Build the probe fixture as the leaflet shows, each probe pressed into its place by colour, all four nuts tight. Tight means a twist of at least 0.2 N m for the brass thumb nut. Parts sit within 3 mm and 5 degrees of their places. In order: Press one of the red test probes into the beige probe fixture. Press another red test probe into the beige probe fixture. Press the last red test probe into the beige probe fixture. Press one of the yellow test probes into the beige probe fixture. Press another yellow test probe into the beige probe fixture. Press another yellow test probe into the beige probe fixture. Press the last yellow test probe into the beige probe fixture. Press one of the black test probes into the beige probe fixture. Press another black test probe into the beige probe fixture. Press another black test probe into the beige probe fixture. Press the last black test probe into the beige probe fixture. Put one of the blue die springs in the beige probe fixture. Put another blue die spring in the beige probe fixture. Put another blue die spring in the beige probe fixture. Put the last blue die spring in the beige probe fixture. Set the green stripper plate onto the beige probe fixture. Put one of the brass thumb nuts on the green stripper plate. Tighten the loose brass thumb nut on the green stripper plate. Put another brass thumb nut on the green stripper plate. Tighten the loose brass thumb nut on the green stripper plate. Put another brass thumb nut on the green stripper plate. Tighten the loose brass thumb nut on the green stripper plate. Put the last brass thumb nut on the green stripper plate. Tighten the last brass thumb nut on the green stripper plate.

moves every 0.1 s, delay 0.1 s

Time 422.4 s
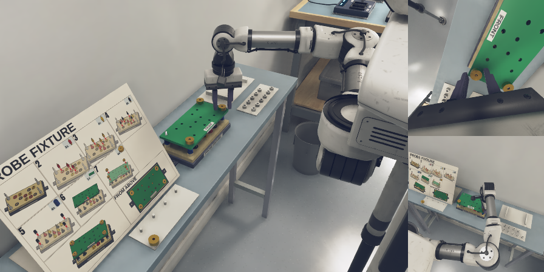C538 R514661491500600500406500466035e603603472

R500500500500445500500
R500500501500445500500
R500500501500445500500
R500501500500445500500
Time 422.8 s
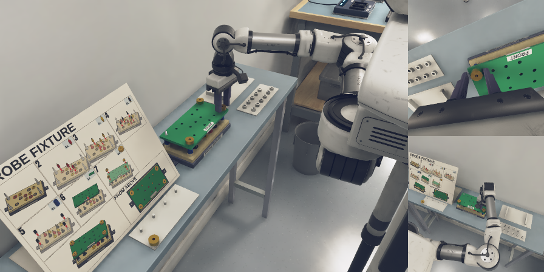C538 R514661491500600500456500410035e602607473

R500500500500445500500
R500500500500445500500
R500500500500445500500
R500501499500445500500
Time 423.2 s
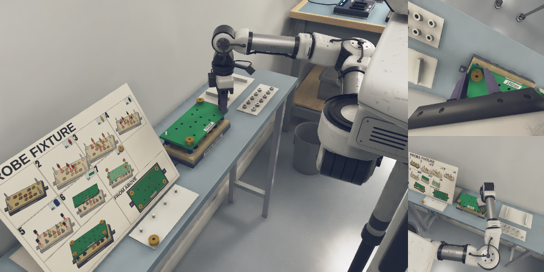C538 R514661491500600500532500405035e602610474

R500501499500445500500e501511501
R500500500500445500500
R500500500500445500500
R500500500500445500500
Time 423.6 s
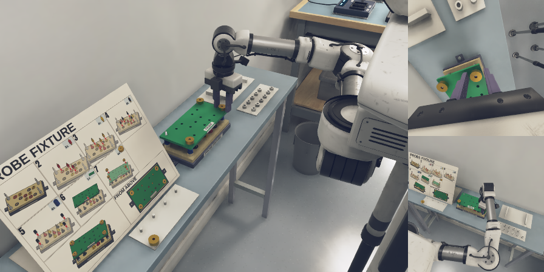C538 R514661491500600501589501455035e602614474

R500500499500445500500
R500499499500445500500
R500500499500445500500
R500501500500445500500
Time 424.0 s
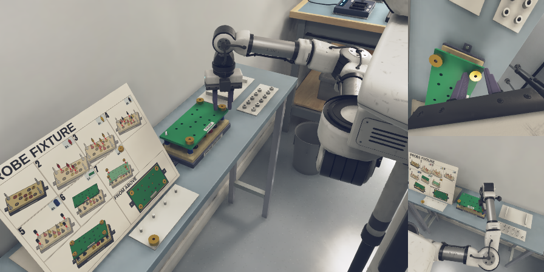C538 R514661491499600500595501530035e602616474

R500501500500447499500
R500500500500453499500
R500500500500462500500
R500500500500478500500
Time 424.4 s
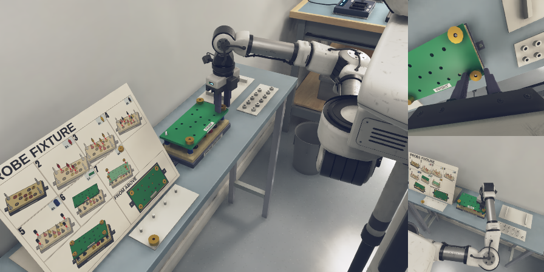C538 R514661491500600500553500585035e602618475

R500500500500492500500
hold
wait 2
R500500500500500500465
hold
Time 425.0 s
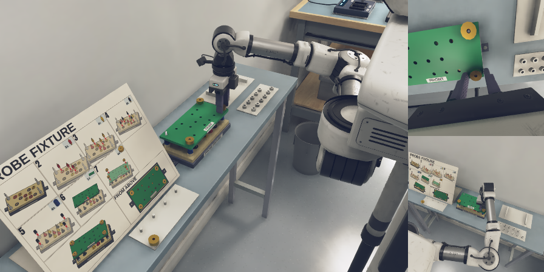C538 R514661491500600500542500591035e602618475

hold
hold
hold
hold
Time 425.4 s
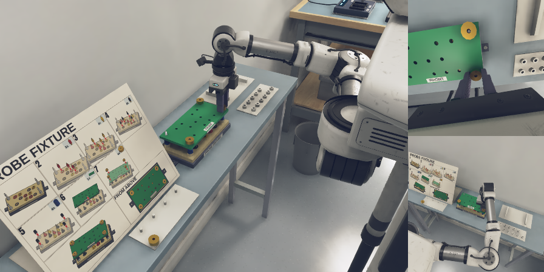C538 R514661491500600500542500591024e602618475

R500500500500505500500
R499500500500513500500
R499500500500525500500
R499500500500538500500e500499500
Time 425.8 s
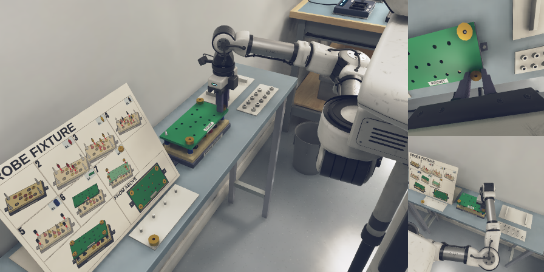C538 R514661491500600500557500582024e602618475

R500500500500548500500
R500500500500553500500
R500500500500554500500
R500500500500555500500
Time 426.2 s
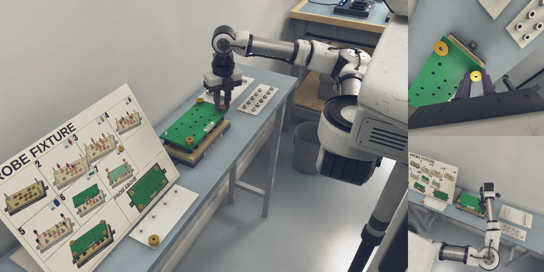C538 R514661491500600500597500524023e602616475

R500500500500555500500
R501500500500555500500
R501499500500555500500e501496499
R501499500500555500500
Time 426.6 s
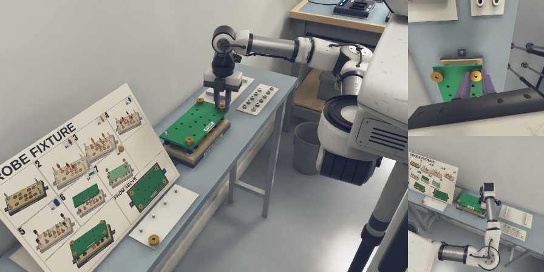C538 R514661491500600500586500450023e602613474

R501499500500555500500
R501499500500555500500
R501499500500555500500
R501499501500555500500
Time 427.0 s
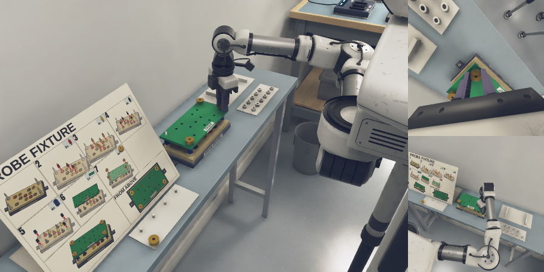C538 R514661491500600500527500404023e603611474

R501499501500555500500
R501499501500555500500
R501499501500555500500e500493499
R500499500500555500500
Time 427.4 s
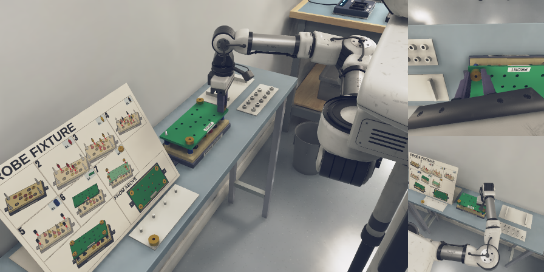C538 R514661491500600500452500412023e603607473

R500499500500556500500
R501499500500556500500
R501499500500555500500
R501499500500555500500
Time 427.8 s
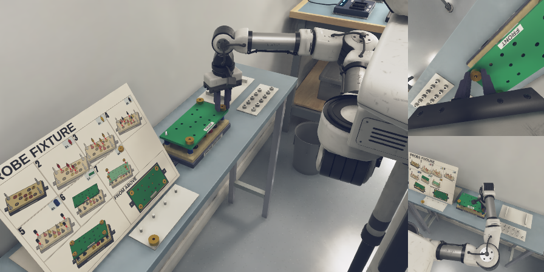C538 R514661491500600500404500472023e603603472

R501499500500555500500
R501499500500555500500
R501499500500555500500e499490497
R501499500500555500500
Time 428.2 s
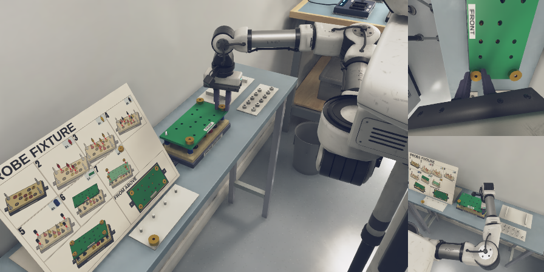C538 R514661491500600500412500547023e602598471

R501498501500554500500
R501498501500553500500
R501498501500546500500
R501498501500534500500
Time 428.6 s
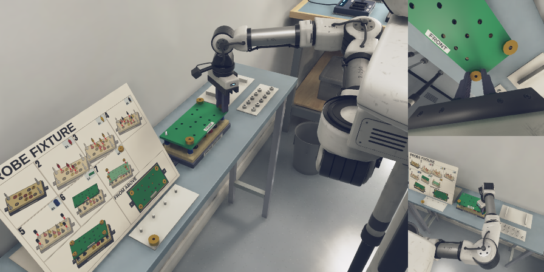C538 R514661491500600500465500594023e601592469

R501498501500520500500
R501498501500509500500
hold
hold
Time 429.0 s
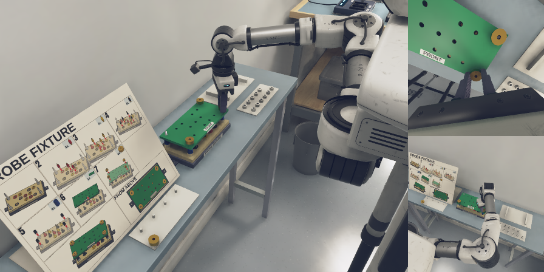C538 R514661491500600500483500599023e601591469

R501498501500500500515
R501498501500500500512
hold
R501498501500499500500
R500500500500498500500
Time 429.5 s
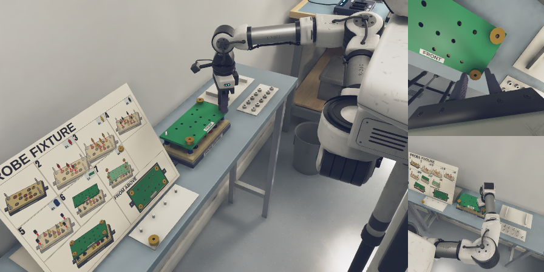C538 R514661491500600500483500599038e601590469

R500501499500492500500
R500501499500484500500
R500500500500475500500
R499500500500467500500
